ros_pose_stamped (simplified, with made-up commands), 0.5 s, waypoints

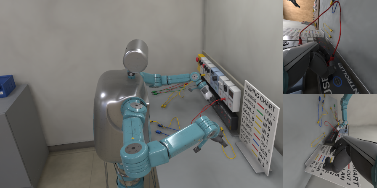R 441 -335 229, 67 1 -74, -1 100 0, 12, tips 18 28 106, 17 66 107, 7 43 74. L 612 262 71, 61 -3 -79, 4 100 0, 2, tips 21 -34 106, 19 -57 108, 6 -46 62. Base. Camera 79 -1206 921, 3 90 -44, 99 -8 -9
right_pose: {position: {x: 0.4408, y: -0.3346, z: 0.2289}, orientation: {x: -0.005, y: 0.934, z: 0.002, w: 0.357}}
right_gripper: {position: 0.0117}
right_thumb: {thumb_x: 0.0175, thumb_y: 0.0280, thumb_z: 0.1064}
right_index: {index_x: 0.0174, index_y: 0.0660, index_z: 0.1072}
right_middle: {middle_x: 0.0065, middle_y: 0.0434, middle_z: 0.0740}
left_pose: {position: {x: 0.6116, y: 0.2618, z: 0.0706}, orientation: {x: 0.019, y: 0.946, z: -0.008, w: 0.325}}
left_gripper: {position: 0.0023}
left_thumb: {thumb_x: 0.0213, thumb_y: -0.0342, thumb_z: 0.1062}
left_index: {index_x: 0.0188, index_y: -0.0573, index_z: 0.1075}
left_middle: {middle_x: 0.0065, middle_y: -0.0456, middle_z: 0.0624}
base: {forward: 0.0000, left: 0.0000, turn_left: 0.000}

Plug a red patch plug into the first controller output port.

right_pose: {position: {x: 0.4421, y: -0.3346, z: 0.2283}, orientation: {x: -0.005, y: 0.934, z: 0.003, w: 0.357}}
right_gripper: {position: 0.0115}
right_thumb: {thumb_x: 0.0174, thumb_y: 0.0280, thumb_z: 0.1064}
right_index: {index_x: 0.0174, index_y: 0.0659, index_z: 0.1071}
right_middle: {middle_x: 0.0057, middle_y: 0.0440, middle_z: 0.0741}
left_pose: {position: {x: 0.6191, y: 0.2625, z: 0.0711}, orientation: {x: 0.017, y: 0.945, z: -0.008, w: 0.328}}
left_gripper: {position: 0.0000}
left_thumb: {thumb_x: 0.0184, thumb_y: -0.0502, thumb_z: 0.0972}
left_index: {index_x: 0.0214, index_y: -0.0431, index_z: 0.0988}
left_middle: {middle_x: 0.0065, middle_y: -0.0457, middle_z: 0.0623}
base: {forward: 0.0001, left: 0.0000, turn_left: 0.000}
